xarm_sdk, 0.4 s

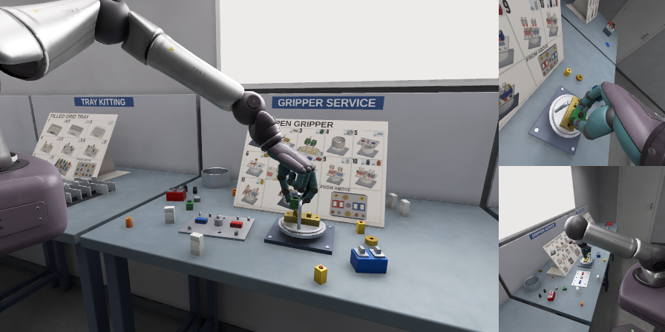R 573 -180 95, 0 0 -100, 30 -96 0, 14, tips 14 32 124, 21 60 126, 7 61 124, -10 43 56, -22 41 51. Base. Camera 35 -445 311, 78 58 -23, 60 -80 1
arm.set_servo_cartesian([572.5, -180.3, 94.7, 180.0, -0.1, 17.2])
arm.set_gripper_position(121)
arm.move_thumb(14.5, 31.9, 123.6)
arm.move_index(21.2, 60.3, 125.7)
arm.move_middle(7.2, 60.9, 124.2)
arm.move_ring(-10.1, 43.1, 56.0)
arm.move_little(-21.8, 41.5, 51.4)
base.move(0.0, 0.0, 0.0)

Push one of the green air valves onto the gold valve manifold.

arm.set_servo_cartesian([571.8, -182.7, 93.2, 179.9, -0.1, 17.2])
arm.set_gripper_position(3)
arm.move_thumb(19.6, 67.6, 106.5)
arm.move_index(19.8, 40.0, 117.4)
arm.move_middle(5.5, 44.5, 116.3)
arm.move_ring(-10.2, 43.4, 55.8)
arm.move_little(-21.1, 40.6, 52.2)
base.move(0.0, -0.1, 0.0)
